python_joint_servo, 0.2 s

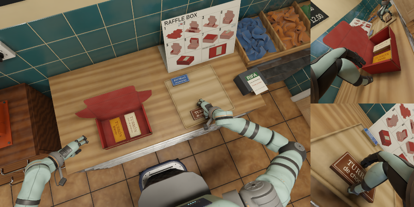R joints 14 64 -32 120 50 -71 69, 419 -301 19, 0 0 -100, 100 5 0, 66, tips 13 0 105, 18 79 106, 3 79 105. L joints 12 82 -16 112 127 -50 -32, 422 306 152, 15 -22 -97, -54 80 -26, 35, tips 12 -16 104, 18 -63 105, 3 -64 105. Torso joints 309. Base. Camera 251 31 1010, 28 -10 -95, -33 -94 1
right.servo_j([0.249, 1.118, -0.551, 2.092, 0.879, -1.236, 1.210])
right.gripper.move(0.066)
right.move_thumb(0.013, 0.000, 0.105)
right.move_index(0.018, 0.079, 0.106)
right.move_middle(0.003, 0.079, 0.105)
left.servo_j([0.217, 1.431, -0.278, 1.951, 2.210, -0.865, -0.552])
left.gripper.move(0.035)
left.move_thumb(0.012, -0.016, 0.104)
left.move_index(0.018, -0.063, 0.105)
left.move_middle(0.003, -0.064, 0.105)
torso.move(0.309)
base.move(0.000, 0.000, 0.000)

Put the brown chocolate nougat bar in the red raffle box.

right.servo_j([0.247, 1.119, -0.550, 2.093, 0.878, -1.236, 1.211])
right.gripper.move(0.064)
right.move_thumb(0.013, 0.003, 0.105)
right.move_index(0.018, 0.076, 0.106)
right.move_middle(0.003, 0.076, 0.105)
